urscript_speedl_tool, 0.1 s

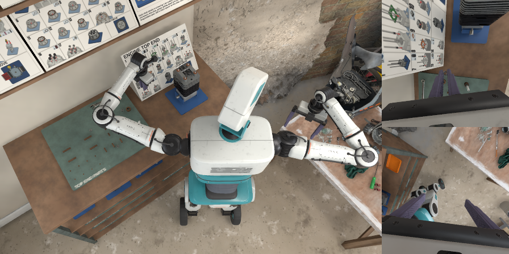R 569 1286 634, -10 98 -18, 87 0 -49, 128. L -228 1281 884, -5 99 13, 73 13 -67, 12. Base. Camera 1465, 2 89 45, 100 -2 0

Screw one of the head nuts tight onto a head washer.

speedl(in_tool([0.000, 0.000, 0.000, 0.00, 0.00, 0.00]), a=5) # right
rq_move(0) # right
speedl(in_tool([0.123, 0.168, -0.136, 0.01, 0.07, -0.64]), a=5) # left
rq_move(255) # left
set_base([0.000, 0.000, 0.00])
